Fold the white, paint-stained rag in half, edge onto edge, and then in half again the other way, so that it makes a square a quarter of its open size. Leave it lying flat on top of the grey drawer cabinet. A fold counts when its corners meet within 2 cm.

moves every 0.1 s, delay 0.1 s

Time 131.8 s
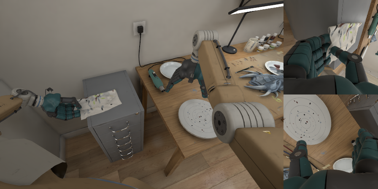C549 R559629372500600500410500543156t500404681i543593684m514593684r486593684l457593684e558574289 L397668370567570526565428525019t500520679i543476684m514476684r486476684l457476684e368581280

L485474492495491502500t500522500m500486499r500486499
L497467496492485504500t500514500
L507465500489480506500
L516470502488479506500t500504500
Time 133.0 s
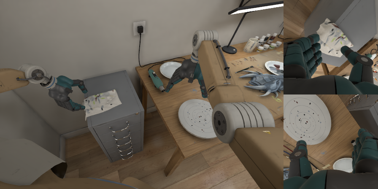C549 R559629372500600500410500543156t500404681i543593684m514593684r486593684l457593684e558574290 L414647375525593526530467589065t500547680i543456684m514456684r486456684l457456684e363564287

L532500513487477507500
L532505513487477507500
L531510512488478506500
L531512510488480506500
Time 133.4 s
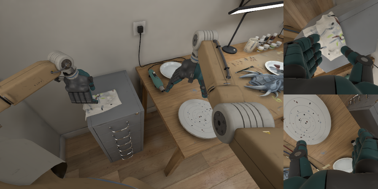C549 R558629372500600500410500543156t500404681i543593684m514593684r486593684l457593684e558574289 L427648381508599514499486599065t500547680i543456684m514456684r486456684l457456684e384590300

L527511507490483505500
L521509504493487504500
L512506501495492502500
L505502499498497501500
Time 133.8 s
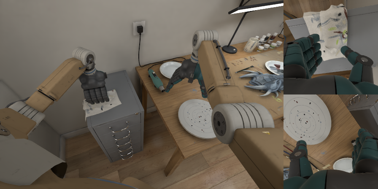C549 R558629372500600500410500543156t500404681i543593684m514593684r486593684l457593684e557575289 L436653384500600502477498597065t500547680i543456684m514456684r486456684l457456684e402599309

hold
hold
L500499498
L496505494501495500500t500506500i500494500m500494500r500494500l500494500
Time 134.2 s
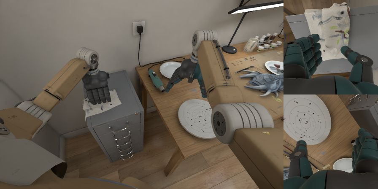C549 R558629372500600500410500543156t500404681i543593684m514593684r486593684l457593684e557574289 L437654384499600501475499597065t500547680i543456684m514456684r486456684l457456684e403599309

L492513489501490500500t500509500i500491500m500491500r500491500l500491500
L488522487501487500500t500508500
L489525488501488499500i500496500m500496500r500496500l500496500
L494520492501492499500
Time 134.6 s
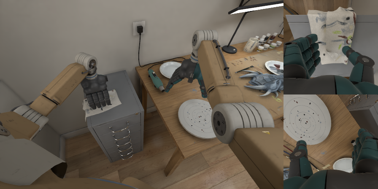C549 R558629372500600500410500543156t500404681i543593684m514593684r486593684l457593684e557574289 L433661381499600502461498592080t500553681i543448684m514448684r486448684l457448684e399602303

L498511497
L501503499
hold
hold
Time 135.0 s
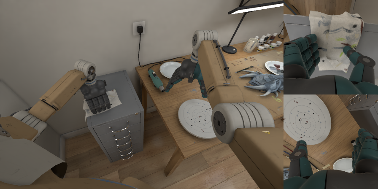C549 R558629372500600500410500543156t500404681i543593684m514593684r486593684l457593684e557574289 L432666380499600502457498590082t500555680i543448684m514448684r486448684l457448684e400603302

hold
L505500500501498500500
L512501503501495501500
L519501506501492501500
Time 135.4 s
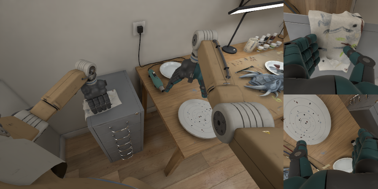C549 R558629372500600500410500543156t500404681i543593684m514593684r486593684l457593684e557574290 L434666381499600502454498589082t500555680i543448684m514448684r486448684l457448684e402604303

L523501508501489500500
L521501507501485500500
L515500506501483501500
L509500504501482501500
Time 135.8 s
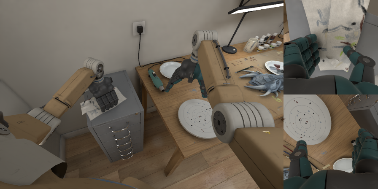C549 R558629372500600500410500543156t500404681i543593684m514593684r486593684l457593684e557574289 L442666384499600501436499577082t500555680i543448684m514448684r486448684l457448684e410606307

L505501503501482501500
L502501501501482501500
L500501501501482501500
L499500501501482501500
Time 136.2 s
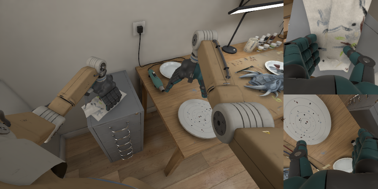C549 R558629372500600500410500543156t500404681i543593684m514593684r486593684l457593684e557574289 L444666386499600501418499558082t500555680i543448684m514448684r486448684l457448684e412605309

L498500501501482501500
L498501501501482501500
L498501501501482502500
L497500500501482502500
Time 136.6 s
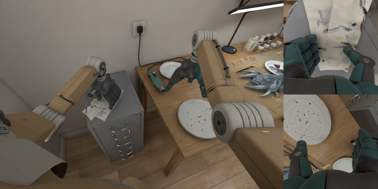C549 R558629372500600500410500543156t500404681i543593684m514593684r486593684l457593684e557574290 L443666387499600500406499534082t500555680i543448684m514448684r486448684l457448684e412605309

L496500499500481501500
L495501499500482501500
L495501499501482501500
L494501498500482502500
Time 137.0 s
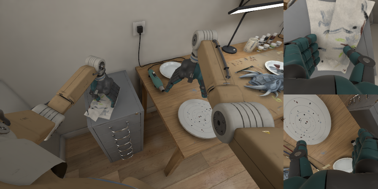C549 R558629372500600500410500543156t500404681i543593684m514593684r486593684l457593684e557574289 L441666387499600500400499507082t500555680i543448684m514448684r486448684l457448684e411604309

L493501498500482502500
L492501498500482502500
L490501497500482501500
L485501495500484501500
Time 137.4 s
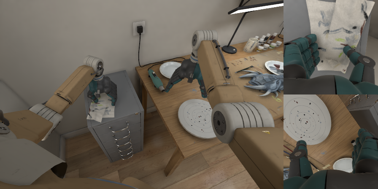C549 R558629372500600500410500543156t500404681i543593684m514593684r486593684l457593684e557574289 L438666387499600500402499480082t500555680i543448684m514448684r486448684l457448684e409603309

L480500492500486502500
L478500491500491502500
L479501491
L485501493
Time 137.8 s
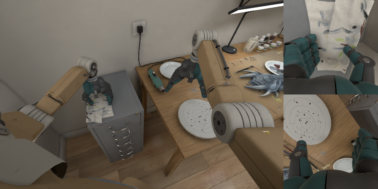C549 R558629372500600500410500543156t500404681i543593684m514593684r486593684l457593684e557574289 L430666385499600500406499467082t500555680i543447684m514447684r486447684l457447684e402601306

hold
hold
hold
L494500495499500503500
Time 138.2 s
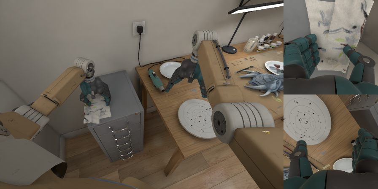C549 R558629372500600500410500543156t500404681i543593684m514593684r486593684l457593684e557574289 L429666384499600500405499467082t500555680i543447684m514447684r486447684l457447684e401601306

L488499493498499506500
L480498491497499508500
L475498489497500508500i500500499m500500499r500500499l500501499
L472499488497500506500
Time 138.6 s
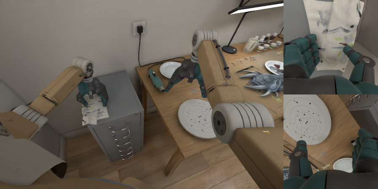C549 R558629372500600500410500543156t500404681i543593684m514593684r486593684l457593684e557574289 L421665382492600497406491467082t500555680i543447683m514447683r486447683l457447683e398600305

L472498488498500505500i500501500m500501500r500501500
L473498488l500501500
L476498489499500503500
L479497491499500503500
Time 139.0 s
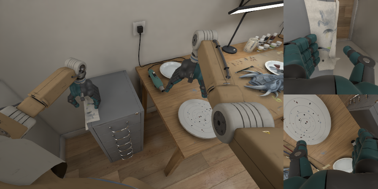C549 R558629372500600500410500543156t500404681i543593684m514593684r486593684l457593684e557574289 L411665378488599496406487467082t500555680i543448683m514448683r486448683l457448683e391596301

L483497493
L490498495499500502500l500500501
L496498497
hold
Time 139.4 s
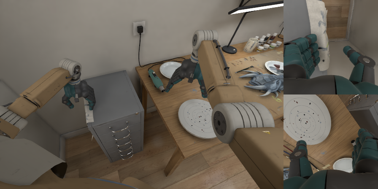C549 R558629372500600500410500543156t500404681i543593684m514593684r486593684l457593684e558574289 L406664376486599495407485467082t500555680i543448683m514448683r486448683l457448683e389595300

hold
hold
hold
Lr500499500
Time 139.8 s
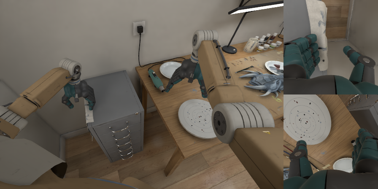C549 R558629372500600500410500543156t500404681i543593684m514593684r486593684l457593684e558574289 L406664376486599495407485467082t500555680i543448683m514448683r486448683l457448683e388595300

Li500499501m500499501
hold
L500500498l500499500
hold
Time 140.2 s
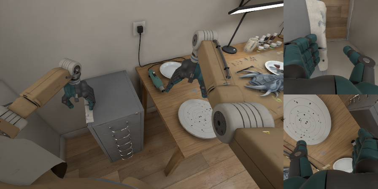C549 R558629372500600500410500543156t500404681i543593684m514593684r486593684l457593684e557574289 L406664376486599495407485467082t500555680i543448684m514448684r486448684l457448684e388595300

L505501500
L512501503
L521502506
L528502509i500499500
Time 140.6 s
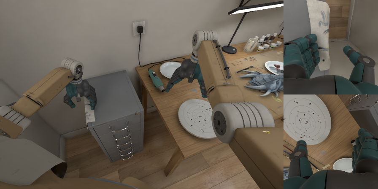C549 R558629372500600500410500543156t500404681i543593684m514593684r486593684l457593684e558574290 L410664378486599495407485467081t500555680i543448684m514448684r486448684l457448684e392597303

L533503510i500499500m500499500l500499500
L534504510
L534505509
L533505509
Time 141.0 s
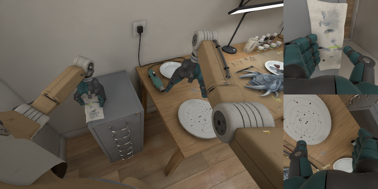C549 R558629372500600500410500543156t500404681i543593684m514593684r486593684l457593684e557574290 L424664383486599495407486467080t500555680i543449683m514449683r486449683l457449683e404601308

L533505509i500497500m500497500r500497500l500497500
L533505509
L532505509i500496500m500496500r500496500l500496500
L530505508
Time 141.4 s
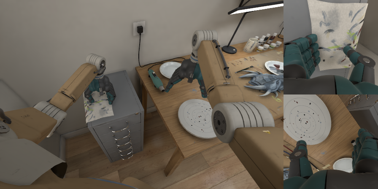C549 R558629372500600500410500543156t500404681i543593684m514593684r486593684l457593684e557574290 L437665388487599495407486467080t500555680i543449683m514449683r486449683l457449683e416603314

L526505506i500496501m500496501r500496501l500496501
L520504504i500496501m500496501r500496501l500496501
L513504501i500496501m500496501r500496501l500496501
hold
